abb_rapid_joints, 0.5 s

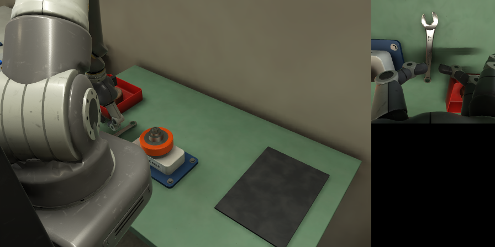R joints -29 50 11 110 -29 26 -28, 447 307 60, -1 0 -100, 20 98 -1, 22, tips 0 -24 158, 30 123 159, 0 22 160, -30 125 157. Torso joints 935. Base. Camera -142 -325 727, 67 38 -63, 48 -88 -2
MoveAbsJ [-29.0,50.3,11.0,109.9,-29.2,25.8,-27.7], vmax, fine, tool0;
g_MoveTo 22.1;
Set_thumb [0.0,-23.7,157.9];
Set_index [30.3,122.7,158.9];
Set_middle [0.0,21.6,160.2];
Set_ring [-30.3,124.9,156.6];
Set_torso [935.2];
Set_base [0.0,0.0,0.0];

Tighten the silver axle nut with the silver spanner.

MoveAbsJ [-30.1,53.1,9.6,109.0,-29.1,22.8,-25.8], vmax, fine, tool0;
Set_thumb [0.0,-23.9,157.4];
Set_index [30.3,124.8,157.0];
Set_middle [0.0,22.0,160.1];
Set_ring [-30.3,125.0,156.5];
Set_base [0.2,0.0,0.0];
